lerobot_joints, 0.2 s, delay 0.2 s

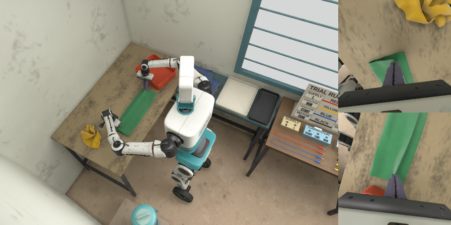R joints 78 36 -89 60 95 -75 -80, 587 -262 864, 1 18 -98, 98 19 5, 3. L joints 78 27 -89 65 89 -73 -60, 577 144 862, 3 -18 -98, 99 -13 5, 3. Torso joints 402. Base. Camera -298 722 2596, 29 -43 -85, -86 -50 -4
{"right_j1.pos": 78.1, "right_j2.pos": 36.4, "right_j3.pos": -89.2, "right_j4.pos": 59.5, "right_j5.pos": 94.7, "right_j6.pos": -75.1, "right_j7.pos": -79.8, "right_grip.pos": 3, "left_j1.pos": 77.5, "left_j2.pos": 26.6, "left_j3.pos": -89.1, "left_j4.pos": 65.2, "left_j5.pos": 89.3, "left_j6.pos": -73.5, "left_j7.pos": -60.2, "left_grip.pos": 3, "t1.pos": 402.3, "forward.pos": 0.0, "left.pos": 0.0, "turn_left.pos": 0.0}

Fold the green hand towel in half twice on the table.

{"right_j1.pos": 75.5, "right_j2.pos": 29.2, "right_j3.pos": -88.2, "right_j4.pos": 45.4, "right_j5.pos": 95.0, "right_j6.pos": -73.9, "right_j7.pos": -87.0, "right_grip.pos": 4, "left_j1.pos": 75.1, "left_j2.pos": 19.6, "left_j3.pos": -88.1, "left_j4.pos": 49.9, "left_j5.pos": 89.8, "left_j6.pos": -72.2, "left_j7.pos": -68.9, "left_grip.pos": 4, "t1.pos": 402.3, "forward.pos": 0.0, "left.pos": 0.0, "turn_left.pos": 0.0}
